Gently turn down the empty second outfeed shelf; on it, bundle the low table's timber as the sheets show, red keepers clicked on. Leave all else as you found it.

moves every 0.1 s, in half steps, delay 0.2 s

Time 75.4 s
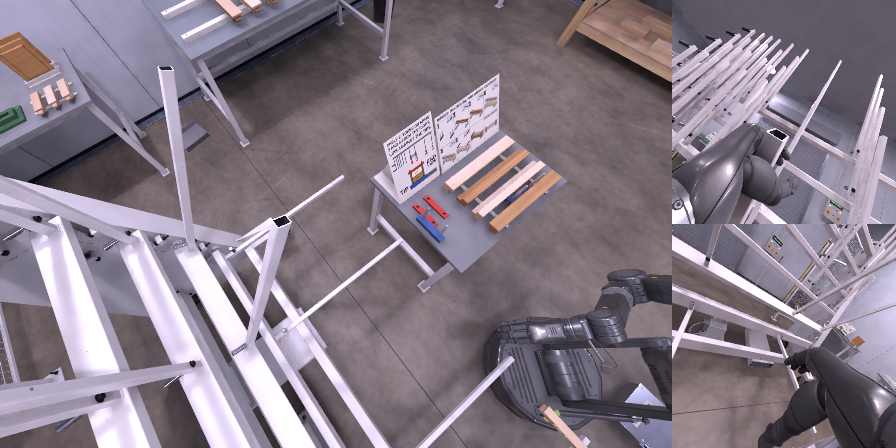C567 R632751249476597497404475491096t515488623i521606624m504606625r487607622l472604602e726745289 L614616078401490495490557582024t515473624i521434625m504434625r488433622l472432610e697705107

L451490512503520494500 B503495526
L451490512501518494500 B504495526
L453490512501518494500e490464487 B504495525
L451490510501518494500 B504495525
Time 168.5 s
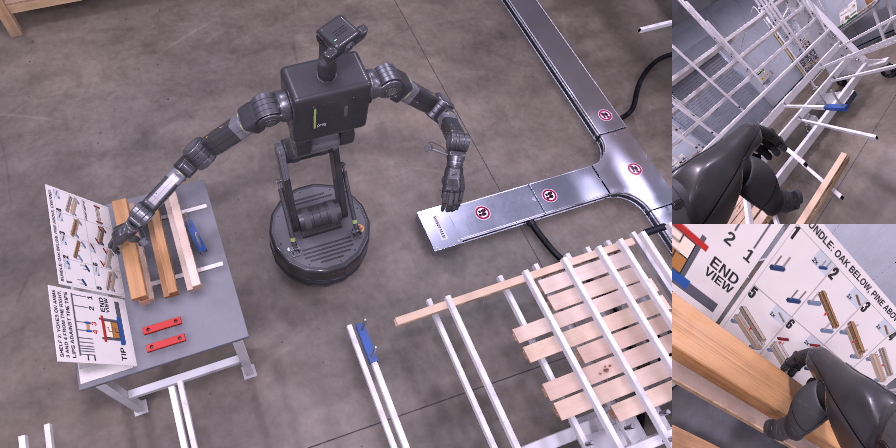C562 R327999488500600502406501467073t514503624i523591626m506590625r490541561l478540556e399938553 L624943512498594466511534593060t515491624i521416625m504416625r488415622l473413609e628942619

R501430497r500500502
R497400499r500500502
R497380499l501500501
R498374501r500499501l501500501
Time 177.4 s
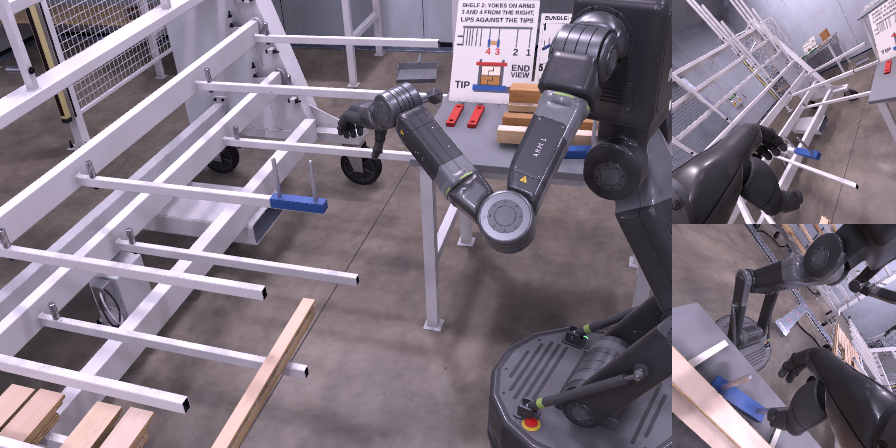C533 R645729725483598503483500401046t515517625i524577625m506578625r490540566l479539560e713667704 L497684606483594530544534417060t515491624i521416625m504416625r488415622l473413609e555683515

R499604493
R499608497
R501594498
R503572499
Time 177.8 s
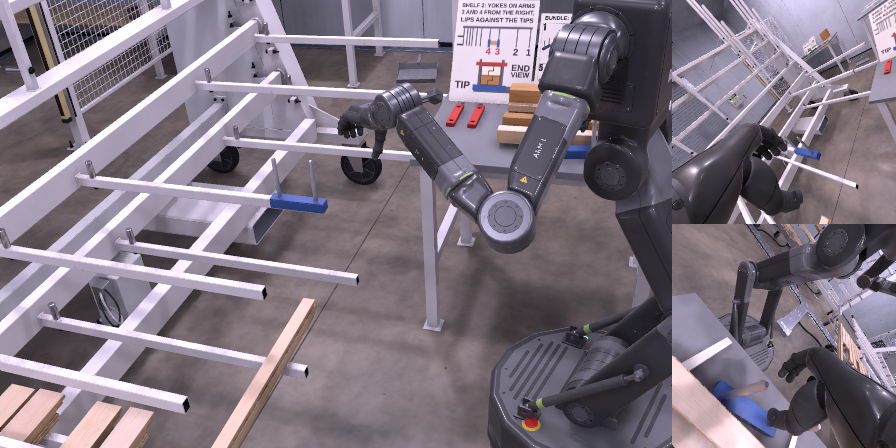C533 R645745721483599502483500401046t515517625i524577625m506578625r490540566l479539560e710674701 L497684606483594530544534417060t515491624i521416625m504416625r488415622l473413609e555683515

R502546501
R499532497
R494520489
R493516477t499499500
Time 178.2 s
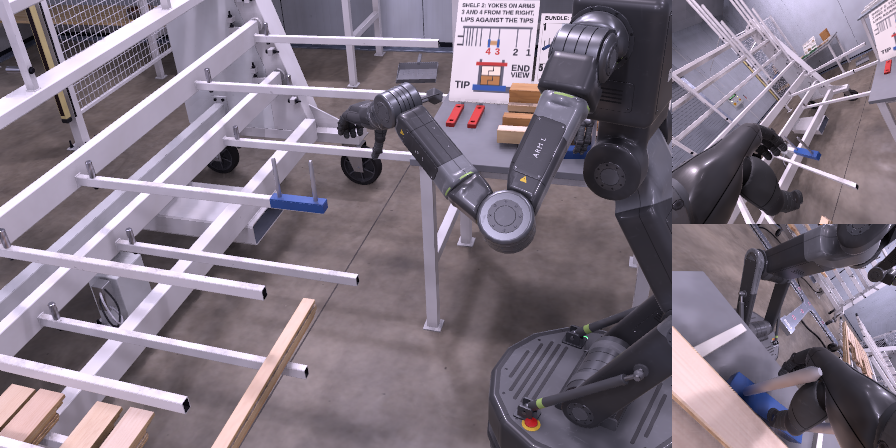C533 R645761721483599502483499401046t515517625i524577625m506578625r490540566l479539560e704681699 L497684606483594530544534417060t515491624i521416625m504416625r488415622l473413609e555683515

R492514470
R493514468t499505500
R493510468t499510500
R494506466t500515500
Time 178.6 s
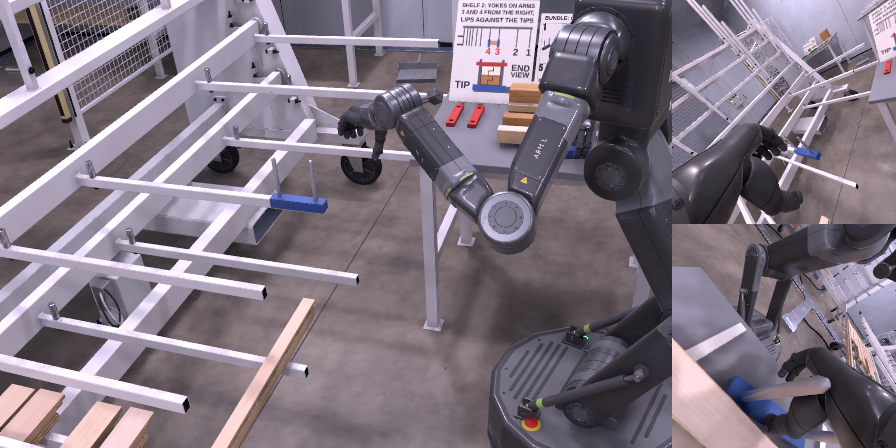C533 R644762718483598505483502402055t516508624i524577625m506578625r490540566l479539560e705681697 L497684605483594530544534417060t515491624i521416625m504416625r488415622l473413609e555683515

R496500476t501517500
R497488492t503517499
R500484515t504514499
R501484536t502501500
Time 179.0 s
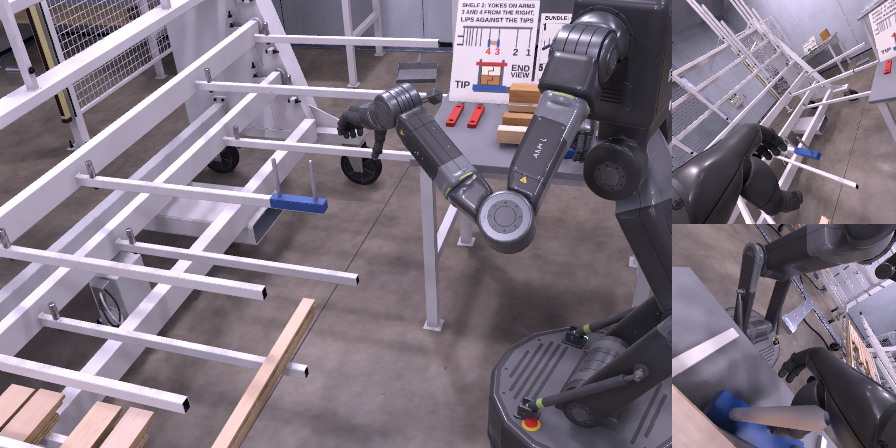C533 R643762713483598505483502401047t513515624i524577625m506578625r490540566l479539560e707682696 L497684605483594530544534417060t515491624i521416625m504416625r488415622l473413609e555683515

R503492537t500495501
R501496522t500493501
hold
hold
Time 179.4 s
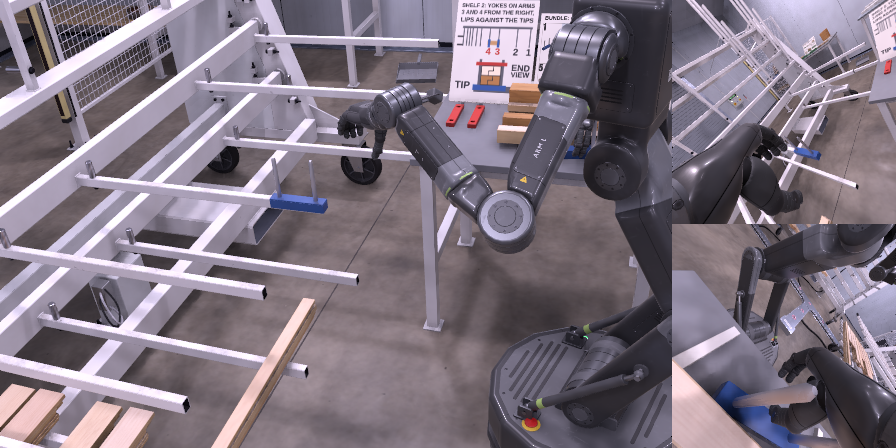C533 R643759717483599503483500401042t515521624i524577625m506578625r490540566l479539560e706681698 L497684606483594530544534417060t515491624i521416625m504416625r488415622l473413609e555683515

hold
R500464500
R499428502
R499404502
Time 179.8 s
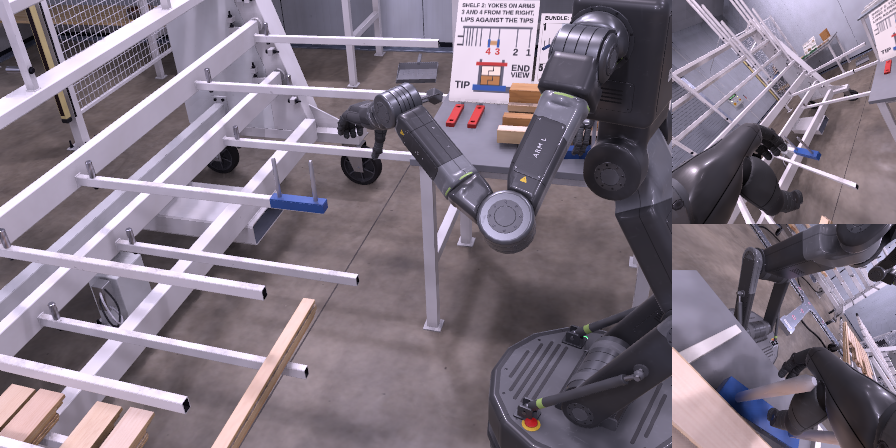C533 R643758718483599503483500401046t515517625i524577625m506578625r490540566l479539560e706680698 L497684606483594530544534417060t515491624i521416625m504416625r488415622l473413609e555683515

R500408500
R498408499
R497408505
R502426529501502498500
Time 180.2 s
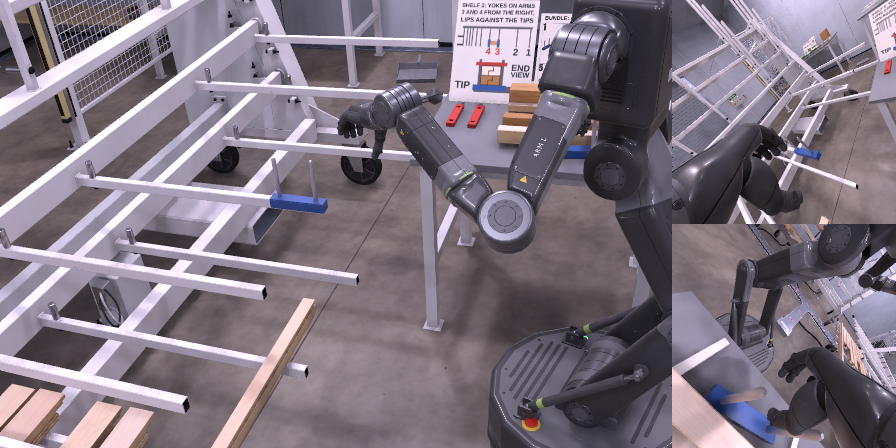C533 R644739718483599503483500401046t515517625i524577625m506578625r490540566l479539560e712671701 L497684606483594530544534417060t515491624i521416625m504416625r488415622l473413609e555683515

R506448554501504498500
R506472549
R503488528500502500500
R498498508
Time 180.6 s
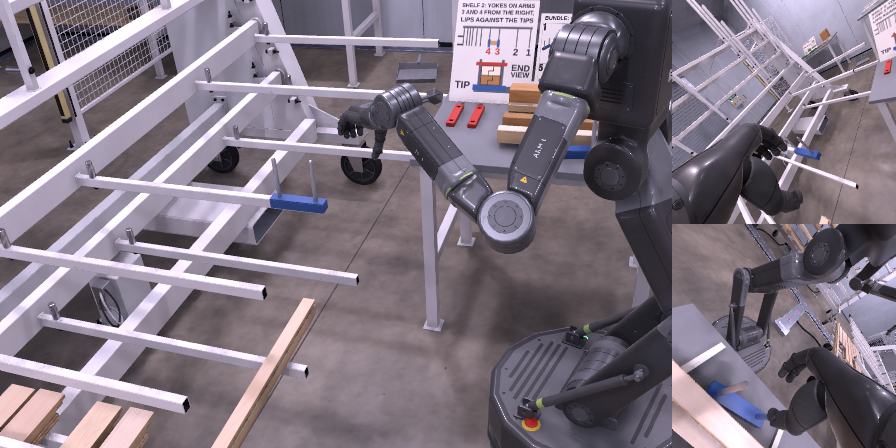C533 R644729725484599504481501402046t515517625i524577625m506578625r490540566l479539560e713666704 L497684606483594530544534417060t515491624i521416625m504416625r488415622l473413609e555683515

hold
hold
hold
hold
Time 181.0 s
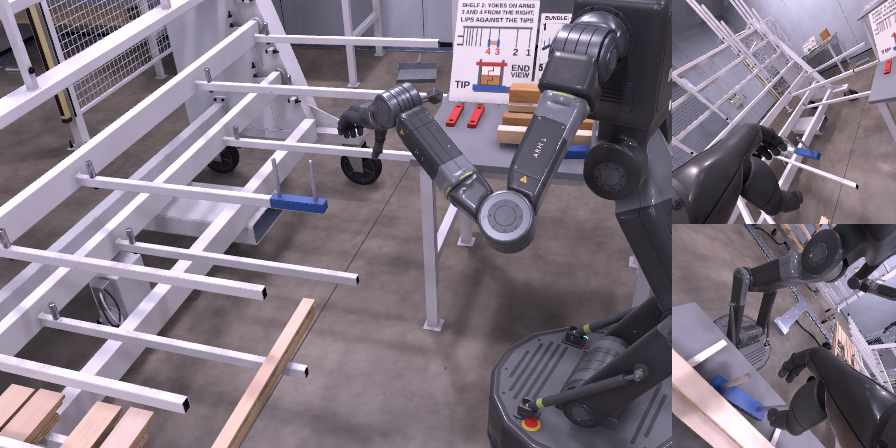C533 R645728727484599504481501402046t515517625i524577625m506578625r490540566l479539560e712665705 L497684606483594530544534417060t515491624i521416625m504416625r488415622l473413609e555683515

R500522476499498502500
R501550454499496502500
R502580457
R499594484500498500500
R498608499
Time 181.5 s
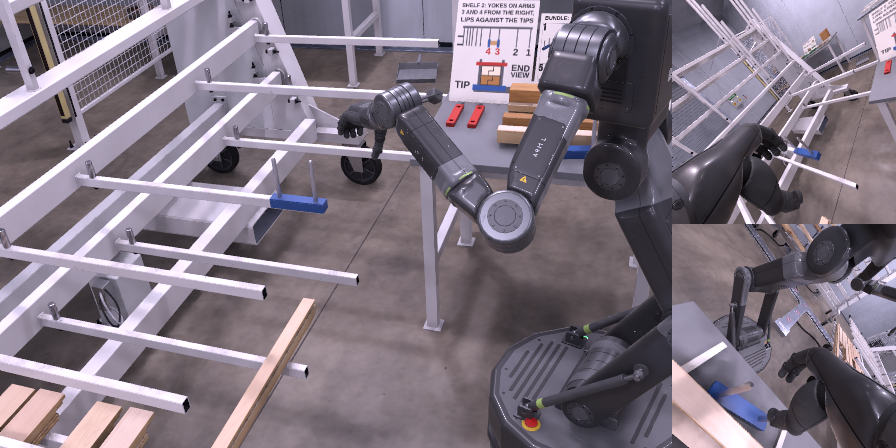C533 R645736721483598503483500402046t515517625i524577625m506578625r490540566l479539560e713669702 L497684606483594530544534417060t515491624i521416625m504416625r488415622l473413609e555683515

R497606503
R497584501
R498560499
R499538497
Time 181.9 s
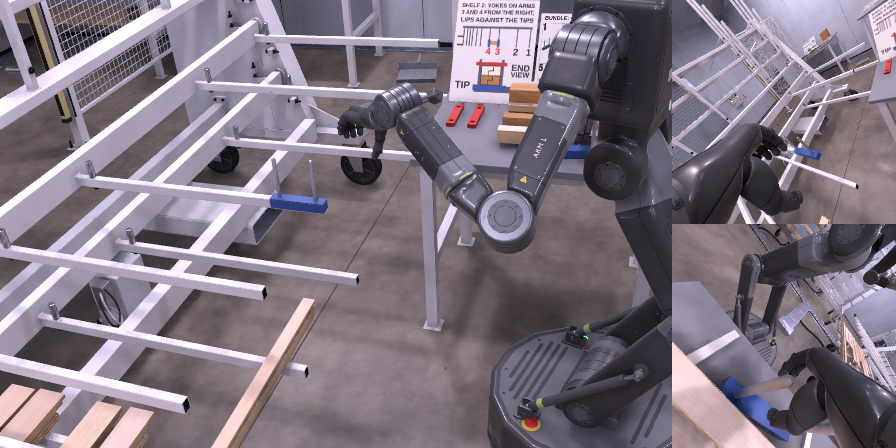C533 R645757720483599502483499401046t515517625i524577625m506578625r490540566l479539560e706679699 L497684606483594530544534417060t515491624i521416625m504416625r488415622l473413609e555683515

R499530493
R498516486
R497514474
R495512469t500502500
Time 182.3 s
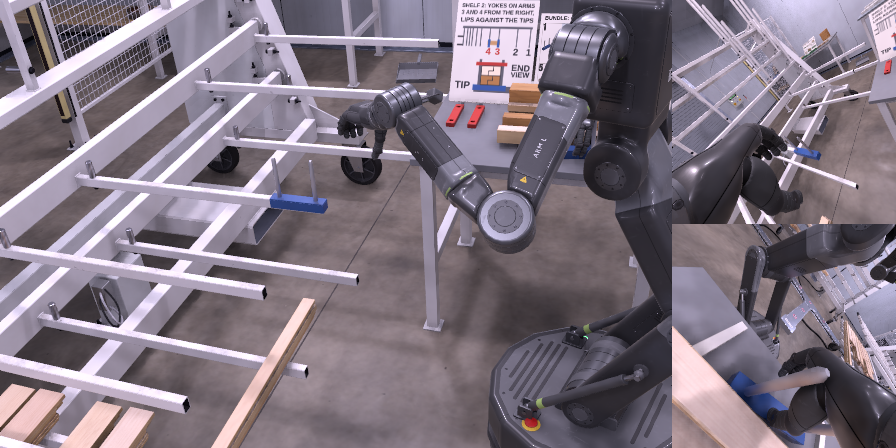C533 R645761719483598504483501402048t515515625i524577625m506578625r490540566l479539560e705681698 L497684605483594530544534417060t515491624i521416625m504416625r488415622l473413609e555683515

R495512467
R495508467t501511500
R496502471t502514500
R498492486t504516499
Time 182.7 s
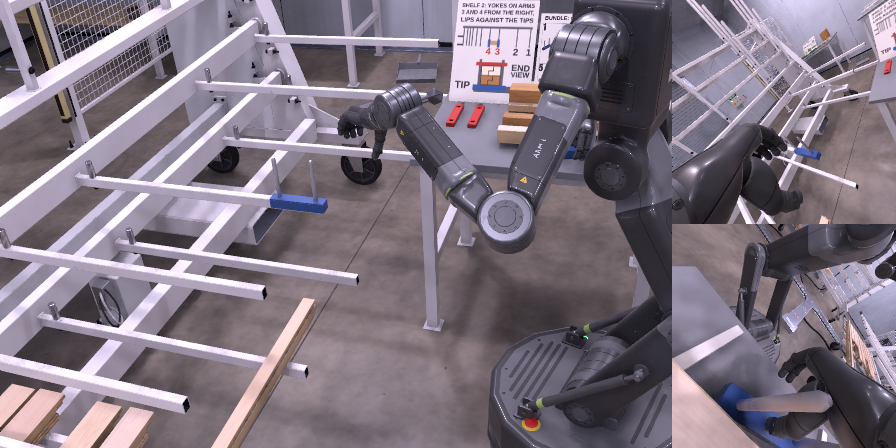C533 R644762715483598505483503402056t512506624i524577625m506578625r490540566l479539560e707681696 L497684606483594530544534417060t515491624i521416625m504416625r488415622l473413609e555683515

R500484504t504514499
R499480526t502506499
R499484539t500497500
R499492530t499494501
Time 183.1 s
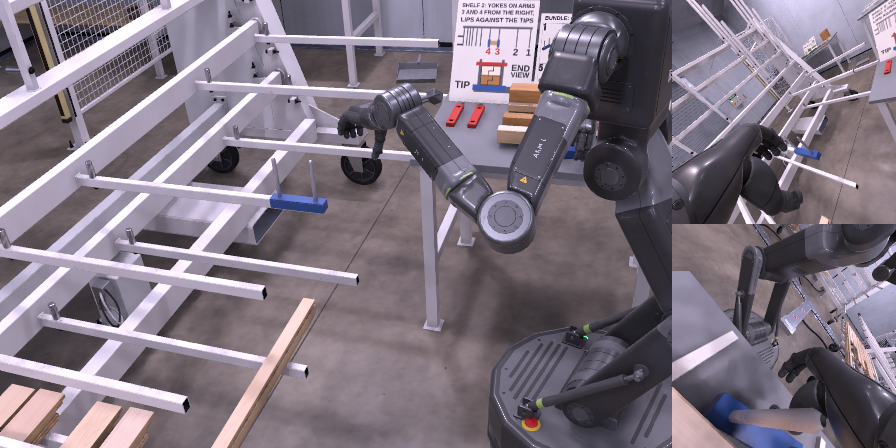C533 R643760713483598504483501401041t516522624i524577625m506578625r490540566l479539560e708681696 L497684606483594530544534417060t515491624i521416625m504416625r488415622l473413609e555683515

hold
R499498502
hold
hold
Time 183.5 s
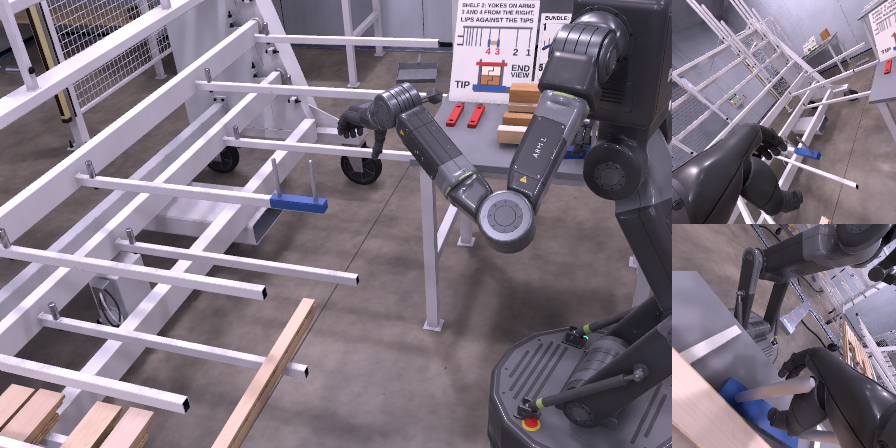C533 R644759718483598503483500401046t515517625i524577625m506578625r490540566l479539560e706680698 L497684606483594530544534417060t515491624i521416625m504416625r488415622l473413609e555683515

R500464500
R498430499
R499408502
R500408500
R500408500
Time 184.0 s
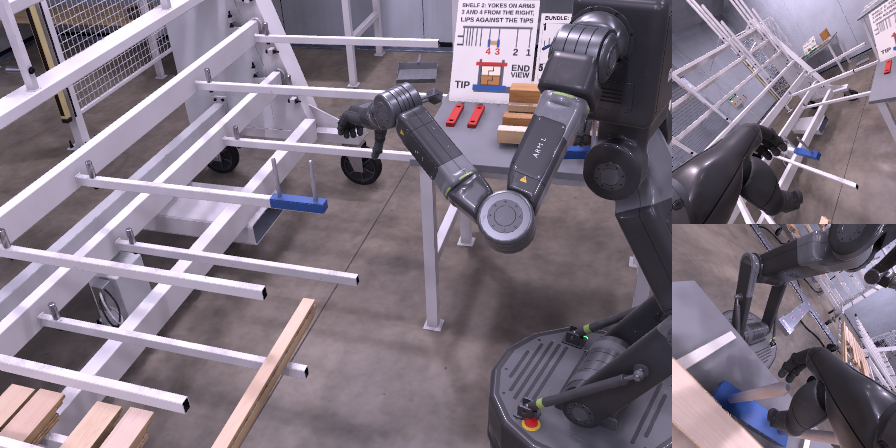C533 R644748718483598503483500401046t515516625i524577625m506578625r490540566l479539560e710675700 L497684606483594530544534417060t515491624i521416625m504416625r488415622l473413609e555683515

R500414504
R503428528500502500500
R503448550500504500500
R503472546
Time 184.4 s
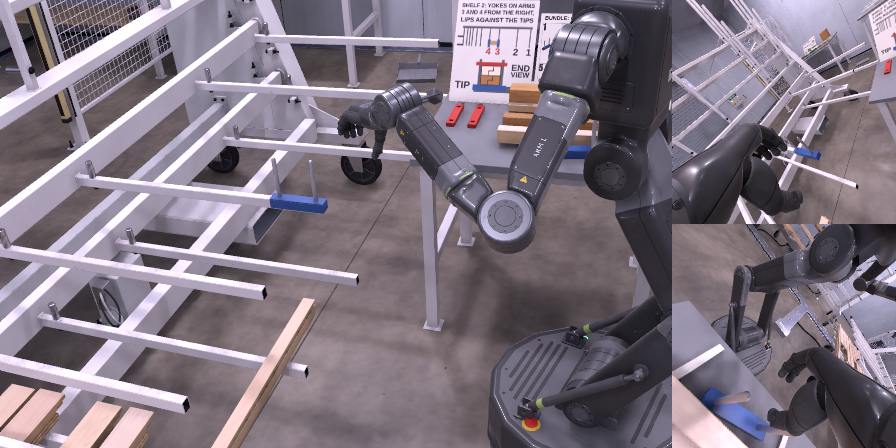C533 R644731720483598504483501402046t515516625i524577625m506578625r490540566l479539560e714666703 L497684606483594530544534417060t515491624i521416625m504416625r488415622l473413609e555683515

R501490527498502499500
hold
hold
hold
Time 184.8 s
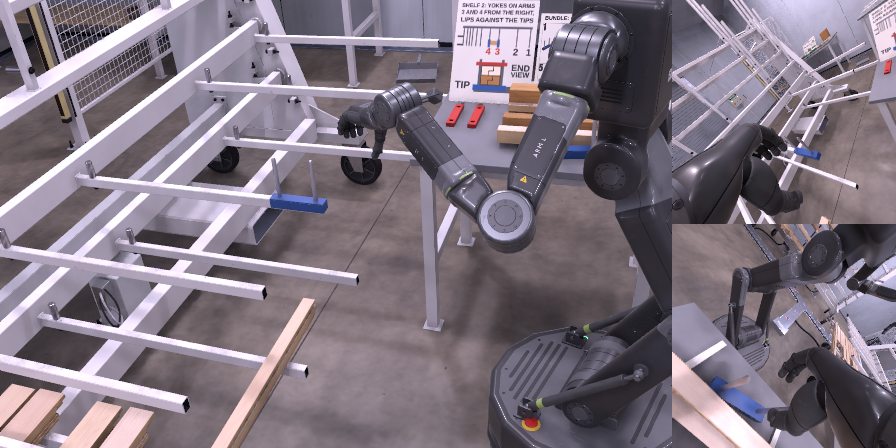C533 R645728726483598503481500402046t515516625i524577625m506578625r490540566l479539560e713665705 L497684606483594530544534417060t515491624i521416625m504416625r488415622l473413609e555683515

R494504484t500497500i500502500m500502500
R491510467500498500500t500492500i500508500m500508500
R487514457500496500500t500487500i500513500m500513500
R489512457t500483500i500516500m500516500
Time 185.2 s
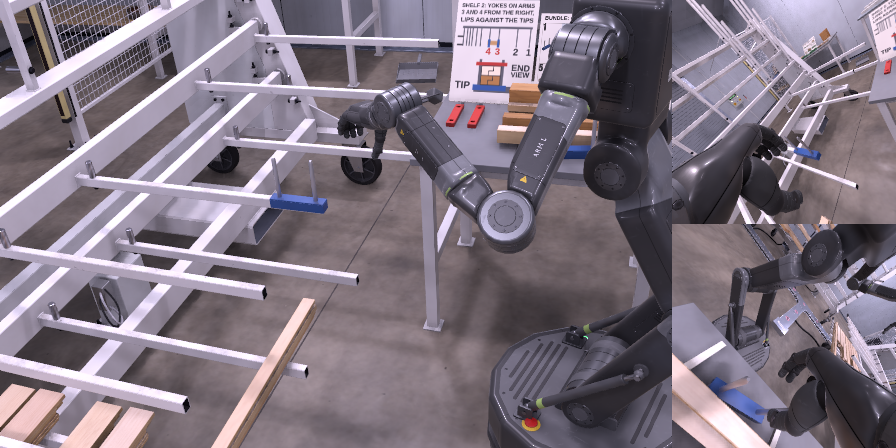C533 R644729724483599503481500402049t515515625i524579625m506579625r490540566l479539560e713665705 L497684606483594530544534417060t515491624i521416625m504416625r488415622l473413609e555683515

R491506472t500482500i500517500m500517500
R497508488t500484498i500515499m500516500
R498534499
R497566501
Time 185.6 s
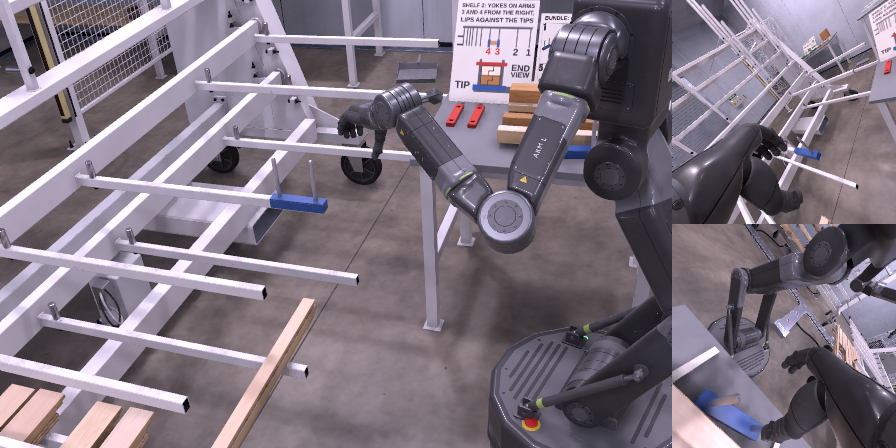C533 R643731718483599503483500402091t515494624i524600625m506599626r490540566l479539560e714667702 L497684606483594530544534417060t515491624i521416625m504416625r488415622l473413609e555683515

R496586500
R496586500
R498572499
R500552500
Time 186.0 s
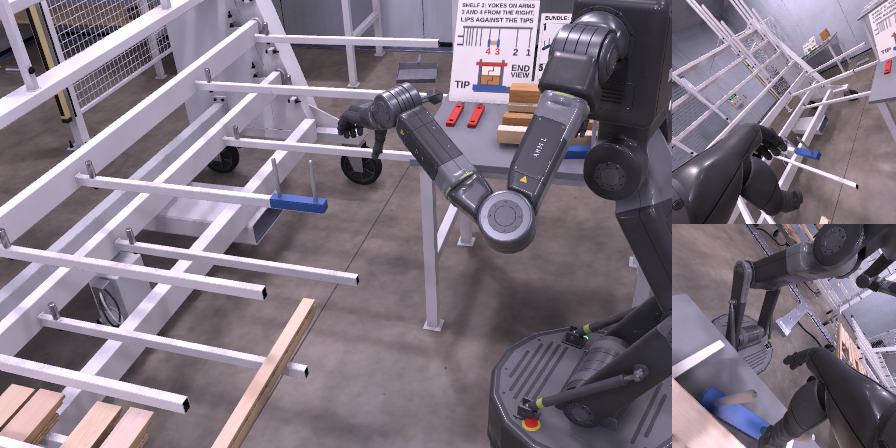C533 R642746717483599503482500402096t515487623i524606624m506607626r490540566l479539560e710674701 L497684606483594530544534417060t515491624i521416625m504416625r488415622l473413609e555683515

R500528500
R500512500
hold
hold
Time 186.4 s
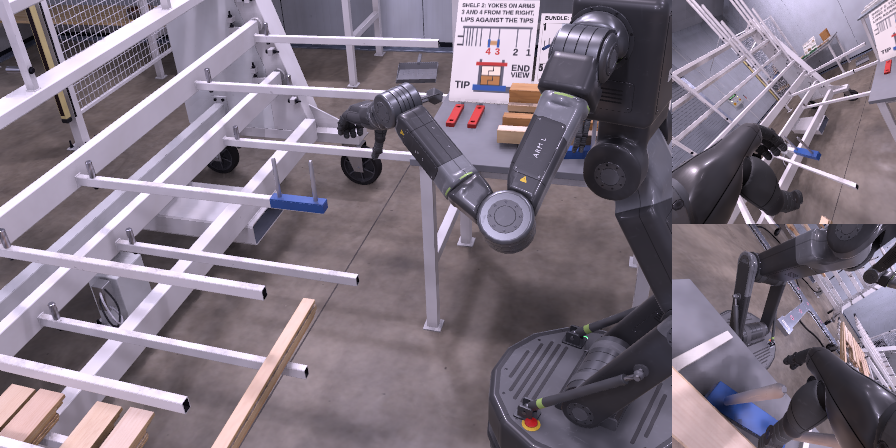C533 R642753717483598503483500402096t515487623i524606624m506607626r490540566l479539560e708677699 L497684606483594530544534417060t515491624i521416625m504416625r488415622l473413609e555683515

R497498501
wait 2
R497504497
R496508494
R498520495
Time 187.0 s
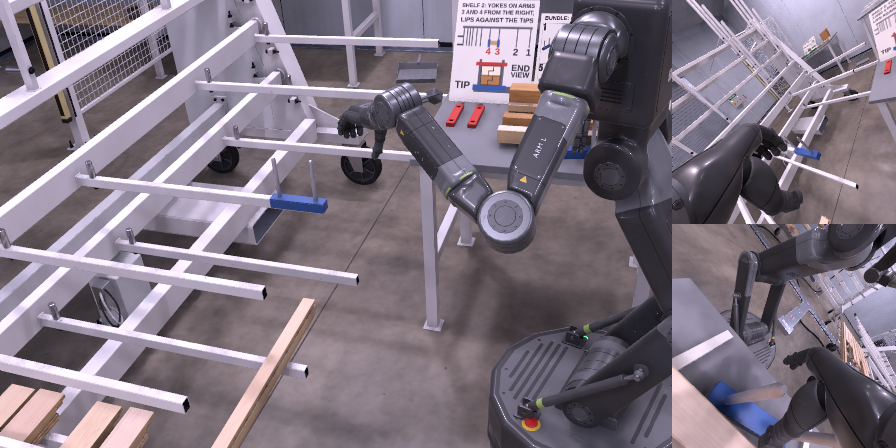C533 R642753717483598503482500402096t515487623i524606624m506607626r490540566l479539560e708678699 L497684606483594530544534417060t515491624i521416625m504416625r488415622l473413609e555683515

R499528497
R498532499
R498532499
R499526502
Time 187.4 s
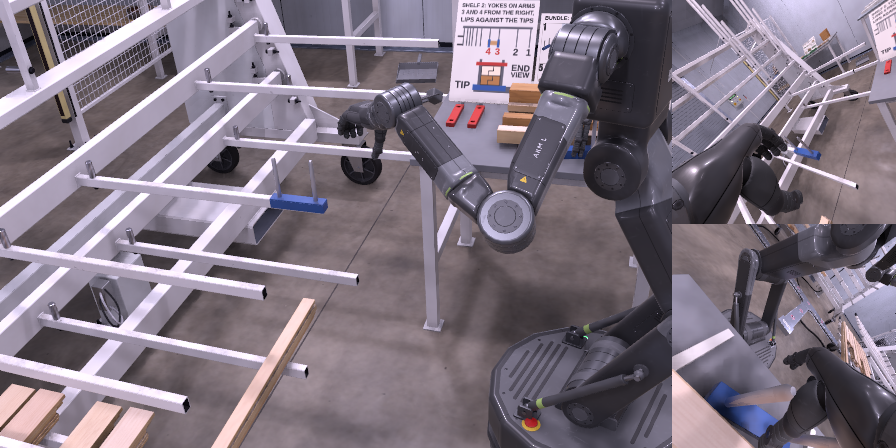C533 R642757716483598503482500402096t515488623i524606624m506607626r490540566l479539560e706680698 L497684606483594530544534417060t515491624i521416625m504416625r488415622l473413609e555683515

R500524500
R499520502
R500518500
R500512500
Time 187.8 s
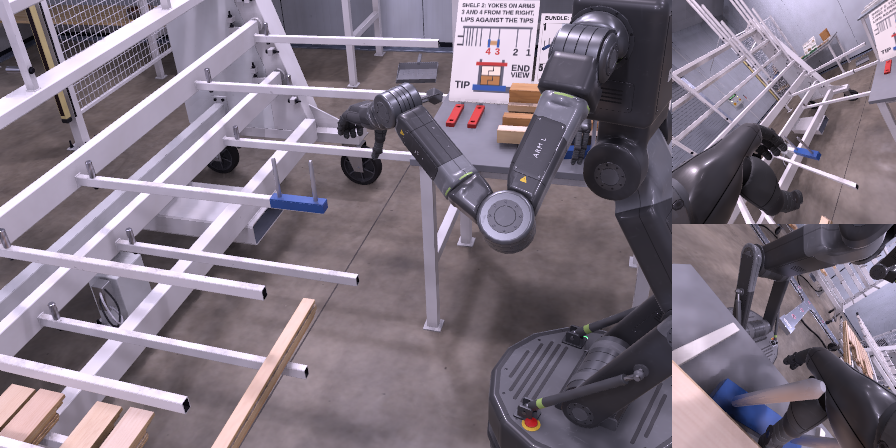C533 R642762716483598503482500402096t515488623i524606624m506607626r490540566l479539560e704682698 L497684606483594530544534417060t515491624i521416625m504416625r488415622l473413609e555683515

hold
Rt501502501
Rt501506502i500497501m500497500
Rt501509503i500499501m500498500
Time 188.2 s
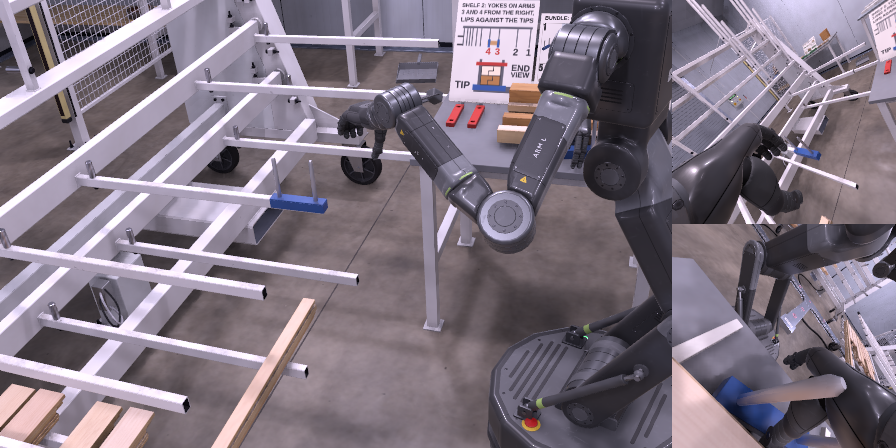C533 R642765717483598503482500402096t514486622i524606624m506606626r490540566l479539560e703683697 L497684606483594530544534417060t515491624i521416625m504416625r488415622l473413609e555683515

Rt501518505i500495502m500494501r500500498l500500499
Rt501529505i499489503m500489501r500500497l500500497
Rt502537502i499485503m500485500r500500497l501500497
R498502499t502526501i499491502m500491500r500500497
Rt501511498i500497500r500500497l501501498
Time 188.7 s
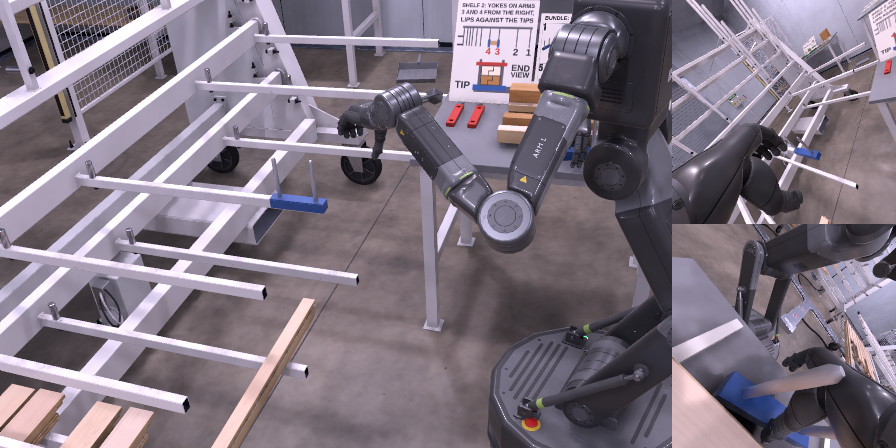C533 R642765717483598503482500402086t514499626i523599626m506600626r490540564l478539558e703683697 L497684606483594530544534417060t515491624i521416625m504416625r488415622l473413609e555683515

R500500500t501508497i500496500m500497499r500500497l501500498
Rt499487497i501495498m500493499r500501504l500499504
Rt499479497i501502498m500499499r500501504
Rt499472498i501508498m500507500l500500503
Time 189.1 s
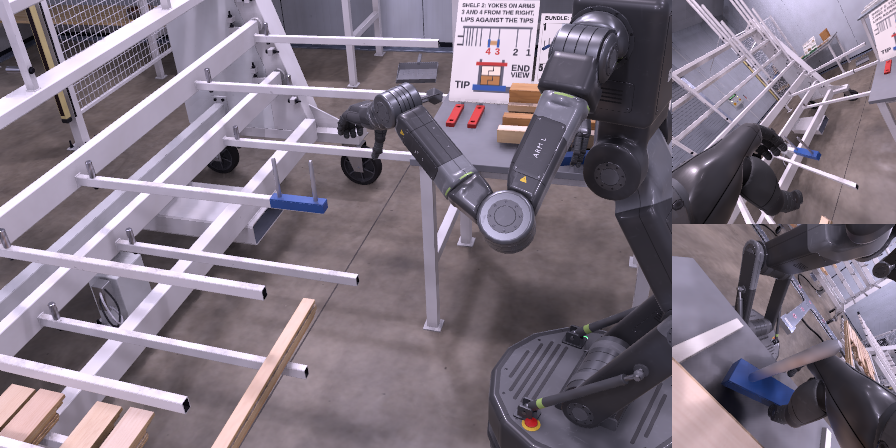C533 R642765717483598503483500402053t515522626i523589628m506590626r490540561l479540555e703684697 L497684606483594530544534417060t515491624i521416625m504416625r488415622l473413609e555683515

Rt500485500i500509499m500509500r500500502l500500501
Rt501495500i500505499m500506500
hold
Rt500504501i500499500m500497500
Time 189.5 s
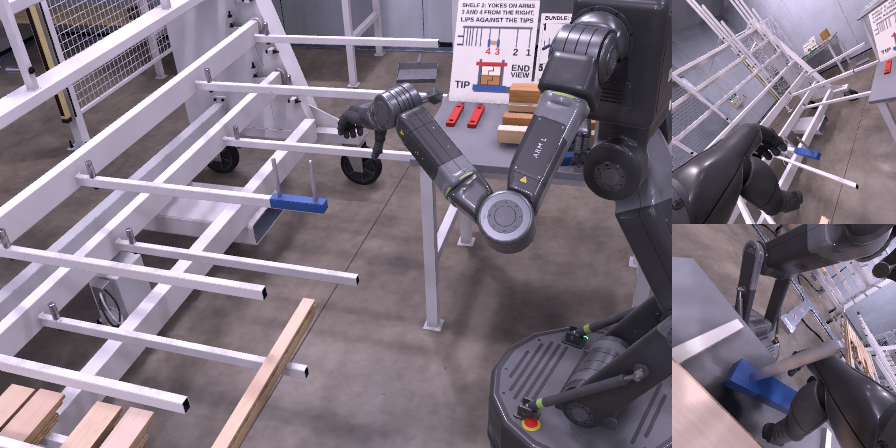C533 R642765717483598503482500402083t515496624i524594626m506594625r490541566l479539560e703684697 L497684606483594530544534417060t515491624i521416625m504416625r488415622l473413609e555683515

Rt500507500i500495500m500495500
Rt500506500m500495500
Rt500501500i500499500m500499500
Rt500507500i500496500m500495499r500500499l500501499
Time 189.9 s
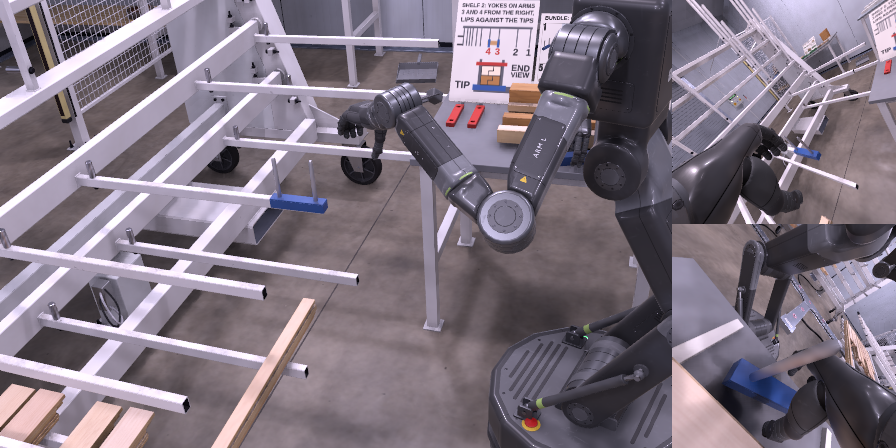C533 R642765717483598503482500402072t515504624i524591625m506590625r490540566l479539560e703683697 L497684606483594530544534417060t515491624i521416625m504416625r488415622l473413609e555683515

Rt500503500i500498500m500498500r499500500l500501500
Rt500505500i500496500m500495500
Rt500503500i500495500m500496500
hold
Rt500508500m500497500r500500499l500500499
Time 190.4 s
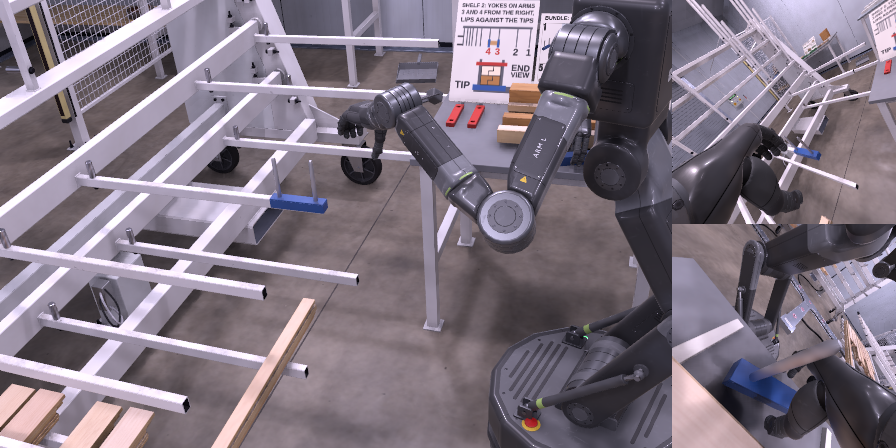C533 R642765717483598503482500402064t515508624i524587625m506586625r490540566l478540560e703683697 L497684606483594530544534417060t515491624i521416625m504416625r488415622l473413609e555683515

Rt501518498i500493500m500492499r500500497l500500497
R498500499t500503500i500496500m500496500r501500500l501499500
Rt499499500i500496500m500497500
Rm500500501r500500502
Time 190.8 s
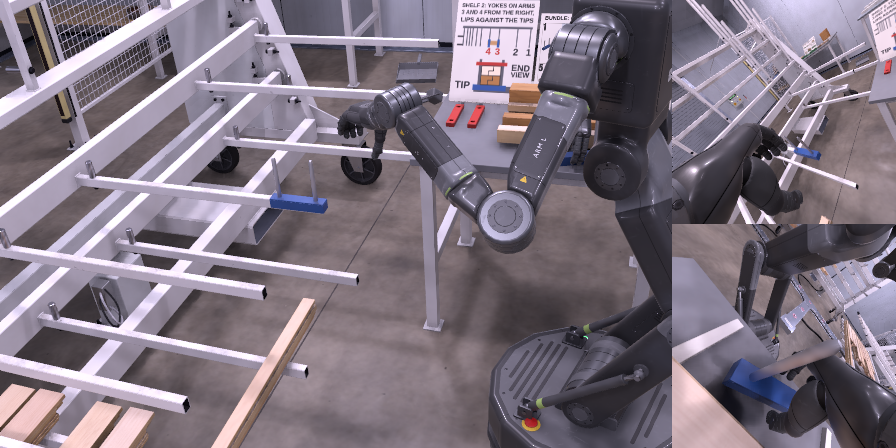C533 R642765717483598503482500402050t516517624i523582626m506581625r490540565l478540559e703683697 L497684606483594530544534417060t515491624i521416625m504416625r488415622l473413609e555683515

hold
Ri500499500
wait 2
R504502502500490500500
R507504503500482500500m500499500
R509506504500478500500
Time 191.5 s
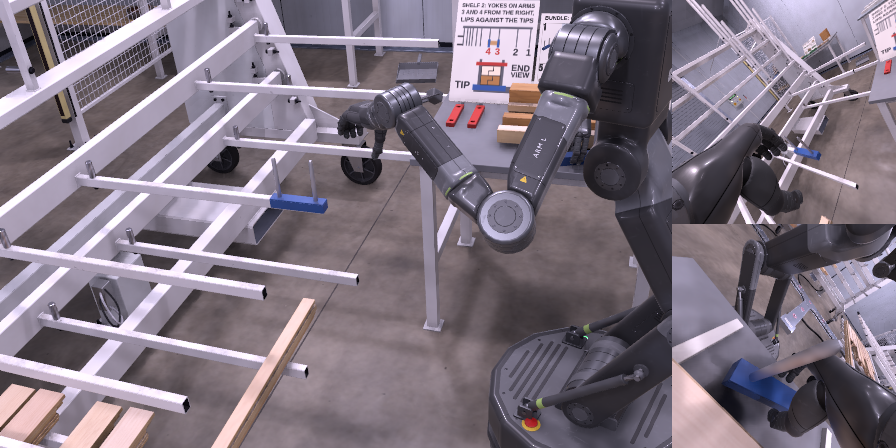C533 R642765716483598503482500402047t515516624i523578626m506578625r490540566l479539560e703684697 L497684606483594530544534417060t515491624i521416625m504416625r488415622l473413609e555683515

R507506503500482500500
R504506500501488498500
R500504500t500502500i500497500m500497500
Rt500505500i500495500m500495500
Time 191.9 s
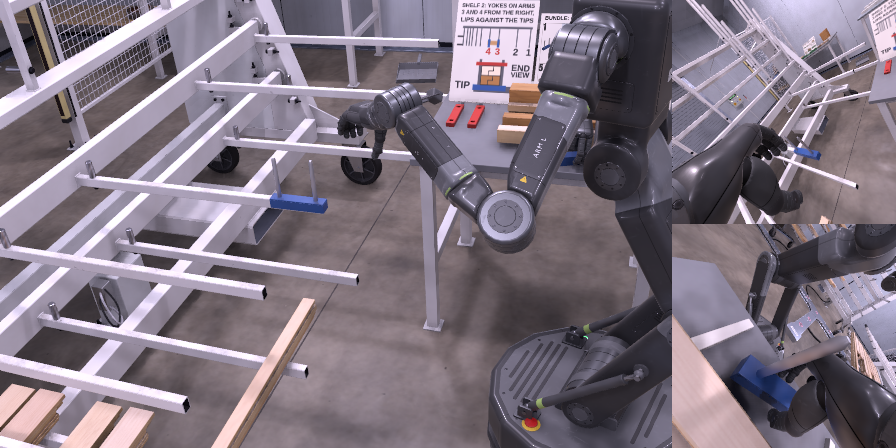C533 R644767717483598501496500400047t515516624i523578626m506577625r490540566l479539560e701684699 L497684606483594530544534417060t515491624i521416625m504416625r488415622l473413609e555683515

R500502500i500495500m500495500
R499500502t500504500i500495500m500495500
Rt500504500i500495500m500495500
Ri500494500m500495500
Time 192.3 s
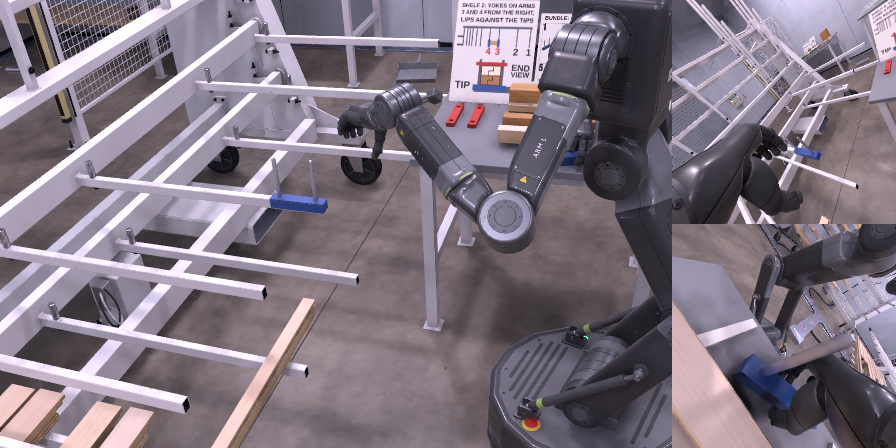C533 R644767717483599501497500400039t515520624i523573626m506573625r490540566l479539560e701684699 L497684606483594530544534417060t515491624i521416625m504416625r488415622l473413609e555683515

Rt500504500i500494500m500495500
Rt500504500i500494500m500499500
Rt500499500i500498499m500499499
Rt501511498i499493498m500494498r500500499l500501499
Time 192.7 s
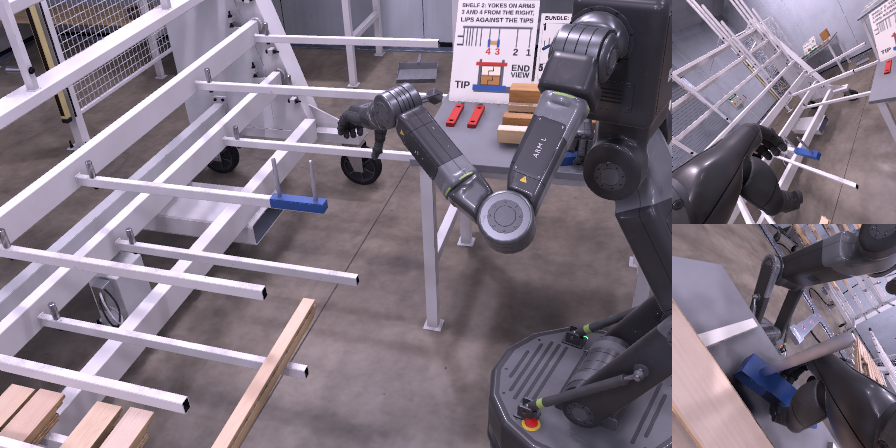C533 R644767717483599501497500400029t515524624i524567626m506568626r490540566l479539560e701684699 L497684606483594530544534417060t515491624i521416625m504416625r488415622l473413609e555683515

Rt502524493i498488496m500488495r500500497l500500498
Rt503532488i498483495m500484494l501500497
Rr500500497l501500497
Rt503531488i498482494m499484493r500500497
Rr500500497l500500498
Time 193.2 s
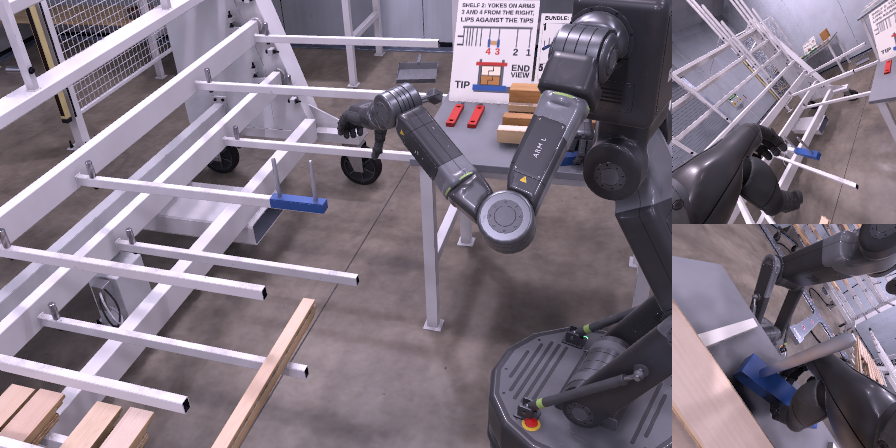C533 R644767717483599501497500400026t515526624i523566625m507566625r490540564l479539558e701684699 L497684606483594530544534417060t515491624i521416625m504416625r488415622l473413609e555683515

Rr500500497l500500498
hold
Rr500501497l500501498
hold
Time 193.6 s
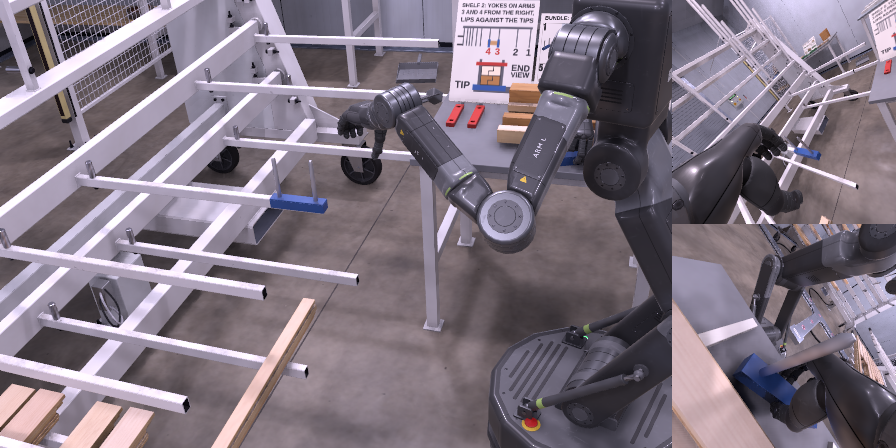C533 R644767717483599501497500400025t515526624i524566626m507566625r490540560l479539554e701684699 L497684606483594530544534417060t515491624i521416625m504416625r488415622l473413609e555683515

hold
R498494499m499484494r500501498l500501498
R498484499
R499452502
R500420504r499502499l500501500
R497394503
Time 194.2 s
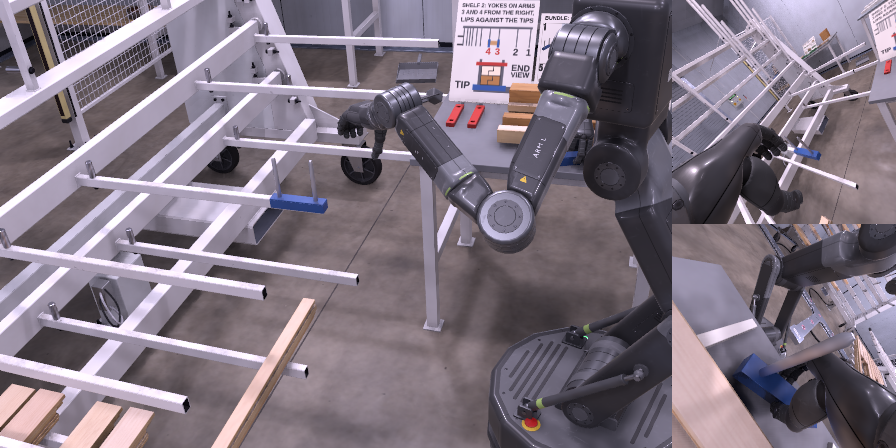C533 R644766717483599501497500400025t515526624i524566626m506566625r490541556l478541551e702682699 L497684606483594530544534417060t515491624i521416625m504416625r488415622l473413609e555683515

R490384498500502500500
R466382497500510500500
R440382496497518501500
R414390495497526501500
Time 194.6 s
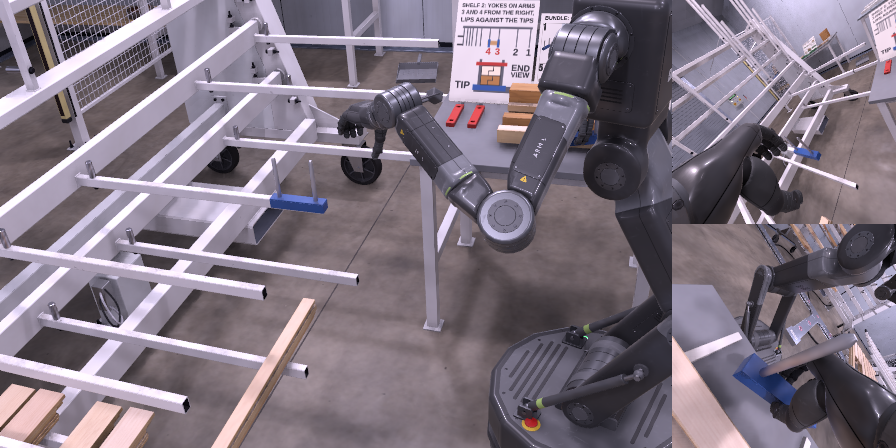C533 R643749717483599501496501400025t515526624i524566626m506566626r490543556l478542551e708675702 L497684606483594530544534417060t515491624i521416625m504416625r488415622l473413609e555683515

R400402493500530500500
R391418492500536500500
R387426492500538500500
R378436492499542502500
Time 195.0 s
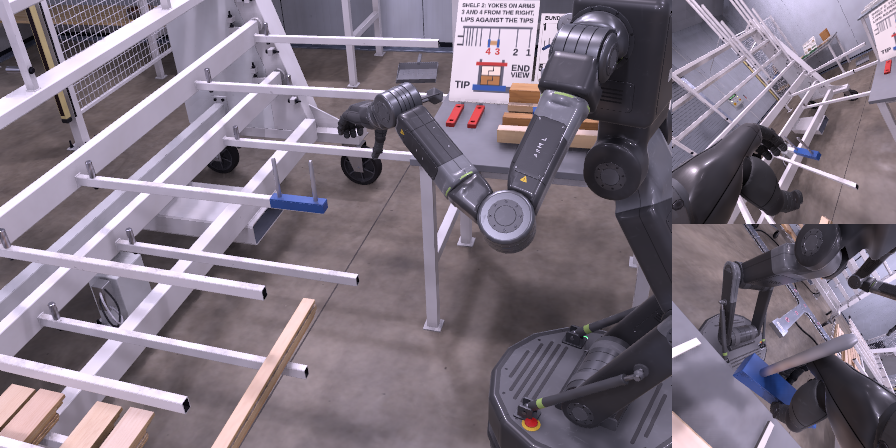C533 R629728716484599504481500402025t515526624i524566626m506566626r490543556l478542551e705672707 L497684606483594530544534417060t515491624i521416625m504416625r488415622l473413609e555683515

R371444489499544502500
R367456483499546502500
R365462477499548502500
R364468470499552502500
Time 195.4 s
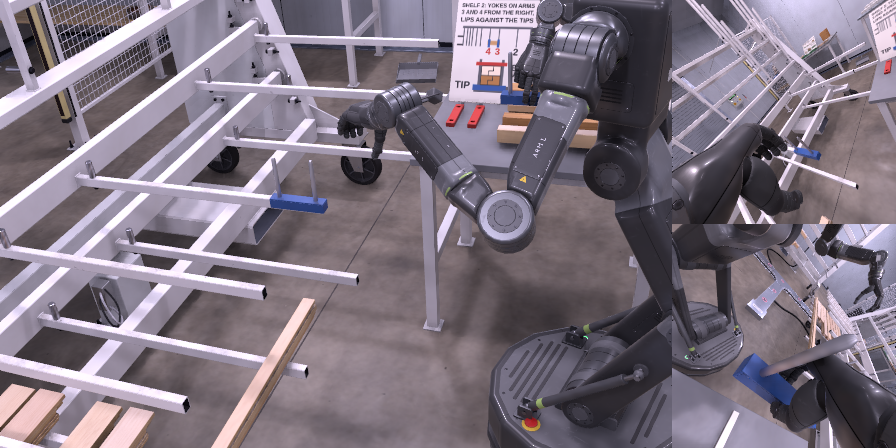C533 R606716715485599508455500411025t515526624i524566626m506566626r490543556l478542551e692677711 L497684606483594530544534417060t515491624i521416625m504416625r488415622l473413609e555683515

R368472465502554501500e396542487
R376478463502554501500e396542476
R388482461501552503500e403536473
R410488465501544503500
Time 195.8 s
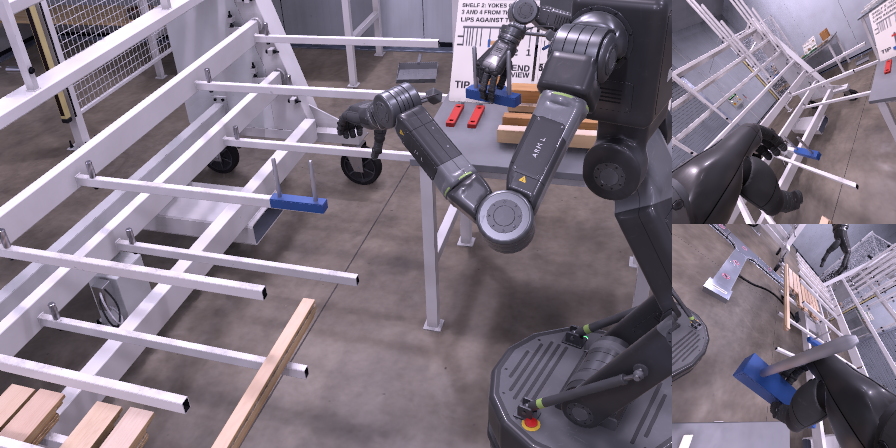C533 R580710711489599512428500430025t515526624i524566626m506566626r490543556l478542551e672685712 L497685606483594529544534417060t515491624i521416625m504416625r488415622l473413609e555683515

R436494472501534503500
R466496482501520503500
R486498491499510502500
hold
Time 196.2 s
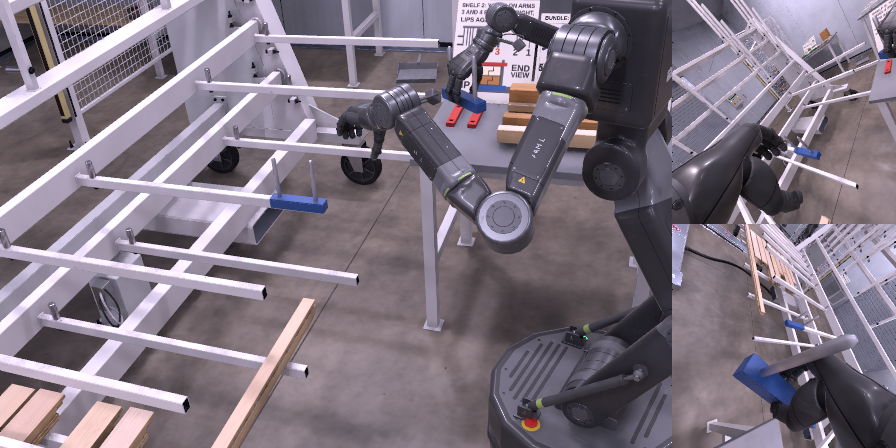C533 R560708704493599515410500456025t515526624i524566626m506566626r490543556l478542551e654691706 L496685606483594530544534417060t515491624i521416625m504416625r488415622l473413609e555683515

R501498498t504531488
hold
hold
hold
